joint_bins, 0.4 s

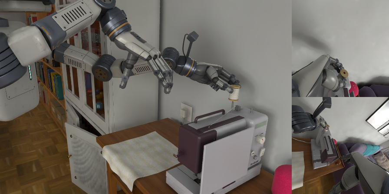R joints 93 28 -68 93 -120 95 -122, 526 -69 349, 0 0 -100, 100 0 0, 96, tips 15 -12 123, 21 106 124, 4 106 125, -13 107 122, -28 104 102. L joints 67 3 -28 43 -5 -46 104, 768 121 303, 73 -46 -50, -54 -84 -1, 24, tips 16 -26 124, 24 -65 125, 7 -64 126, -10 -43 56, -22 -42 51. Torso joints 567. Camera 651 -641 512, -20 93 -32, 98 21 0

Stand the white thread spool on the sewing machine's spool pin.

128 128 128 128 128 128 128 255 128 128 128 128 128 128 128 128 128 128 128 128 128 128 128 119 126 128 119 118 143 137 25 128 128 128 128 128 128 128 128 128 128 128 128 128 128 128 128
